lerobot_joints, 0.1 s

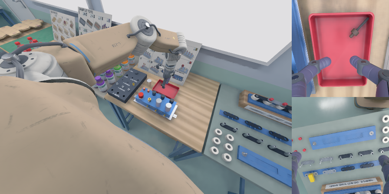R joints 132 3 137 76 52 52 101, 452 -433 275, 0 0 -100, 0 100 0, 126, tips 0 -74 146, 0 74 147. L joints 89 12 -126 43 -62 24 -40, 512 287 30, 0 0 -100, 97 22 0, 31, tips 0 24 146, 0 -23 146. Torso joints 606. Base. Head 44 55. Camera 70 49 575, 41 40 -82, 70 -72 0
{"right_j1.pos": 132.5, "right_j2.pos": 2.6, "right_j3.pos": 136.5, "right_j4.pos": 76.0, "right_j5.pos": 52.1, "right_j6.pos": 51.7, "right_j7.pos": 101.4, "right_grip.pos": 100, "right_thumb_x.pos": 0.0, "right_thumb_y.pos": -74.4, "right_thumb_z.pos": 146.1, "right_index_x.pos": 0.0, "right_index_y.pos": 73.6, "right_index_z.pos": 146.7, "left_j1.pos": 88.6, "left_j2.pos": 12.3, "left_j3.pos": -125.9, "left_j4.pos": 42.9, "left_j5.pos": -61.9, "left_j6.pos": 24.1, "left_j7.pos": -39.6, "left_grip.pos": 24, "left_thumb_x.pos": 0.0, "left_thumb_y.pos": 24.0, "left_thumb_z.pos": 145.8, "left_index_x.pos": 0.0, "left_index_y.pos": -23.2, "left_index_z.pos": 146.4, "t1.pos": 606.2, "forward.pos": 0.0, "left.pos": 0.0, "turn_left.pos": 0.0, "pan.pos": 44.1, "tilt.pos": 55.1}

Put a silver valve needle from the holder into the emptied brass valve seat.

{"right_j1.pos": 132.5, "right_j2.pos": 2.6, "right_j3.pos": 136.5, "right_j4.pos": 76.0, "right_j5.pos": 52.1, "right_j6.pos": 51.7, "right_j7.pos": 101.4, "right_grip.pos": 100, "right_thumb_x.pos": 0.0, "right_thumb_y.pos": -74.4, "right_thumb_z.pos": 146.1, "right_index_x.pos": 0.0, "right_index_y.pos": 73.6, "right_index_z.pos": 146.8, "left_j1.pos": 91.8, "left_j2.pos": 14.3, "left_j3.pos": -124.4, "left_j4.pos": 47.0, "left_j5.pos": -64.4, "left_j6.pos": 23.3, "left_j7.pos": -39.2, "left_grip.pos": 18, "left_thumb_x.pos": 0.0, "left_thumb_y.pos": 20.0, "left_thumb_z.pos": 144.8, "left_index_x.pos": 0.0, "left_index_y.pos": -17.2, "left_index_z.pos": 145.4, "t1.pos": 606.2, "forward.pos": 0.0, "left.pos": 0.0, "turn_left.pos": 0.0, "pan.pos": 44.0, "tilt.pos": 55.1}
